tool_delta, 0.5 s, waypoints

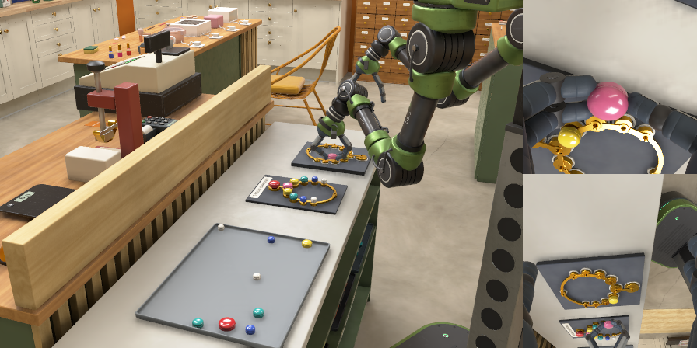R 391 616 2106, -8 97 -25, 95 0 -32, 126, tips 0 -75 146, 12 74 147, -12 74 147. L 236 732 1761, 8 100 -2, -99 8 9, 22, tips 0 20 129, 12 -19 131, -12 -20 131. Base. Camera 1608, 0 41 91, 100 0 0

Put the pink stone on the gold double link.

R500500500500500500500 L401452504501501528485t500496498i500503499m500503499 B500500500
